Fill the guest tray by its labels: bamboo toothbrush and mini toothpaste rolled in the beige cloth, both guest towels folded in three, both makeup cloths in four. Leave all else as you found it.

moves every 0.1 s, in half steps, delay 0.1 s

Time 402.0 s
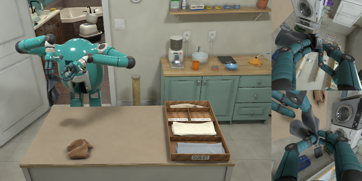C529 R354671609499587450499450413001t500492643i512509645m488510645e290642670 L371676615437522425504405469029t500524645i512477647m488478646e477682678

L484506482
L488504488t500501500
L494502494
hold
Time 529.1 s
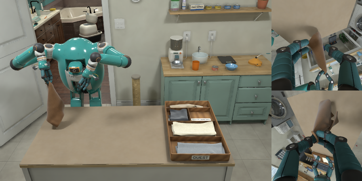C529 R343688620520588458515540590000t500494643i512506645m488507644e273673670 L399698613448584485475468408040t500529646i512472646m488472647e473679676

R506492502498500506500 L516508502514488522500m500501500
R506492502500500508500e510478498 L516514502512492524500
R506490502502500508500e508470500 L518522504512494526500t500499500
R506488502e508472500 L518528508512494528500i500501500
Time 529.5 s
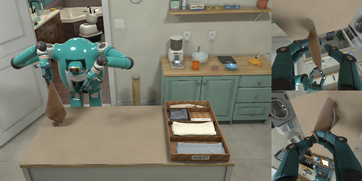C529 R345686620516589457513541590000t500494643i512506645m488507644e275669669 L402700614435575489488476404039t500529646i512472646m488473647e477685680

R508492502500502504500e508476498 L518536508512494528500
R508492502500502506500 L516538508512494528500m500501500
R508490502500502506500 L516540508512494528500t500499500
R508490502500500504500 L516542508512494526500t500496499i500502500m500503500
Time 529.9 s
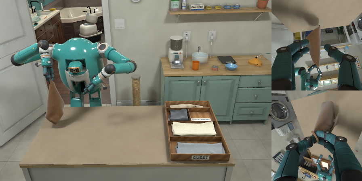C529 R346684621512590458513541590000t500494643i512506645m488507644e277664669 L406708616421561492497483401038t500528646i512473646m488473647e482695686

R508492502500500504500e510478500 L516544508512494524500t500499500i500500501m500501500
R508492502500500504500e508472502 L514542508512494524500t500496499i500503499m500503499
R506492502500502504500e508476502 L512540506510494522500t500499500i500501500m500501500
R506494500e510486500 L510538506510496520500t500501500
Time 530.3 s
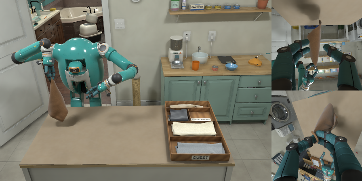C529 R348682621509590458512541590000t500494643i512506645m488507644e279661669 L409715617412548493503491400034t500526645i512474647m488475646e483703691

R506494500502500502500 L510532506508496518500t500501500
R504496500 L508526506506496514500
R504498502500500502500 L506520504504498510500
hold
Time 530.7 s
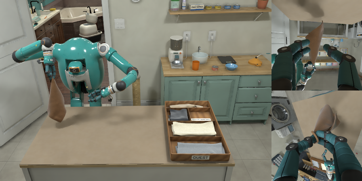C529 R349681621507591459511540591000t500494643i512506645m488507644e281659669 L411722619407536493507499400033t500526645i512475647m488476647e483710695

hold
hold
hold
hold
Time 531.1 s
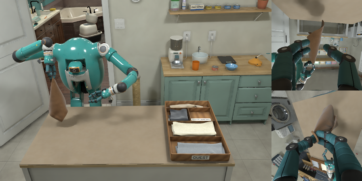C529 R349681621507591458511541591000t500494643i512506645m488507644e281658669 L411723619406534493507499400033t500526645i512475647m488476647e483711695

hold
hold
hold
hold
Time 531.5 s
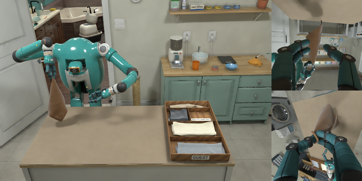C529 R349681621507591458511541591000t500494643i512506645m488507644e281658669 L411723619406534493507499400033t500526645i512475647m488476647e483711695

hold
hold
hold
hold
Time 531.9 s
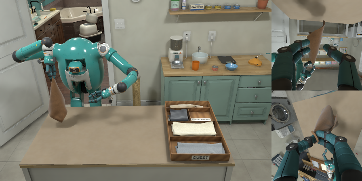C529 R349681621507591458511541591000t500494643i512506645m488507644e281658669 L411723619406534493507499400033t500526645i512475647m488476647e483711695

hold
hold
hold
hold
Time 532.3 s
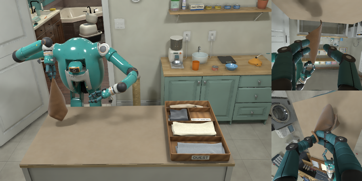C529 R349681621507591458511541591000t500494643i512506645m488507644e281658669 L411723619406534493507499400033t500526645i512475647m488476647e483711695

hold
hold
hold
hold
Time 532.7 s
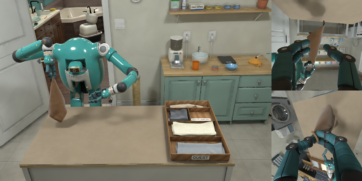C529 R349681621507591458511541591000t500494643i512506645m488507644e281658669 L411723619406534493507499400033t500526645i512475647m488476647e483711695

hold
hold
hold
hold
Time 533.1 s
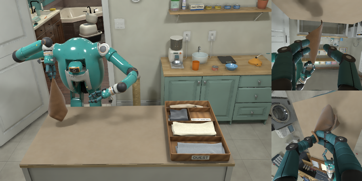C529 R349681621507591458511541591000t500494643i512506645m488507644e281658669 L411723619406534493507499400033t500526645i512475647m488476647e483711695

hold
hold
hold
hold
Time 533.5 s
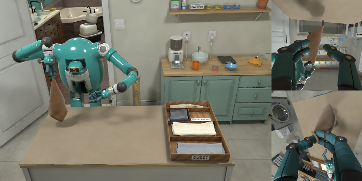C529 R349681621507591458511541591000t500494643i512506645m488507644e281658669 L411723619406534493507499400033t500526645i512475647m488476647e483711695

hold
hold
hold
hold
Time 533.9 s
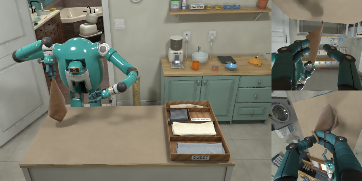C529 R349681621507591458511541591000t500494643i512506645m488507644e281658669 L411723619406534493507499400033t500526645i512475647m488476647e483711695

hold
hold
hold
hold
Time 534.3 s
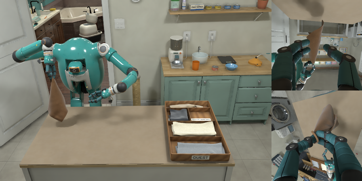C529 R349681621507591458511541591000t500494643i512506645m488507644e281658669 L411723619406534493507499400033t500526645i512475647m488476647e483711695

hold
hold
hold
hold
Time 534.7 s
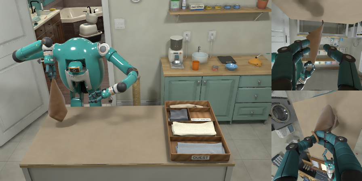C529 R349681621507591458511541591000t500494643i512506645m488507644e281658669 L411723619406534493507499400033t500526645i512475647m488476647e483711695

R500500500500506498500 L498500502502498500500
R500500498502512496500e498486504 L494498504502496500500
R502500498502516494500e498478506 L492498506500496500500
R502498498502520492500 L494496506500494500500
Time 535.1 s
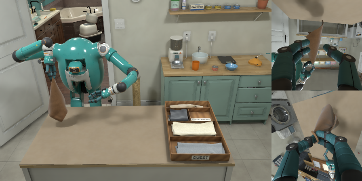C529 R349681621506591459516540590000t500494643i512506645m488507644e281657669 L410723619407535492509500400033t500526645i512475647m488476647e484711696

R500500498504522492500 L492496506500494500500
R500500498504524490500 L490494506500494500500
R502500498504526490500 L488494506500492500500
R502500498504526490500 L488494508500492498500
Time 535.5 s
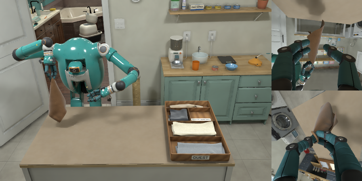C529 R349681621505591460536536586000t500494643i512506645m488507644e282656669 L408722621407535487514500401033t500526645i512475647m488476647e486711699

R502498498504528488500 L490494508500492498500
R502498498504530488500 L488494508500492500500
R502500498504532488500 L486494508500492500500
R502500496504532488500m500486494 L488494508500490498500
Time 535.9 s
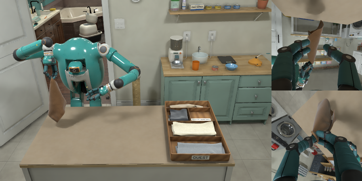C529 R350680620505592462557529577000t500494643i512506645m488507644e283656668 L406721622408535481520500402033t500526645i512475647m488476647e488711702

R500500496504532488500 L488494510500490498500
R502500498504534486500e502494500 L486494510500492500500
R502500498504534486500e500484504 L486492508500492500500
R500500496504532488500t500518490e498480506 L486492508500490498500
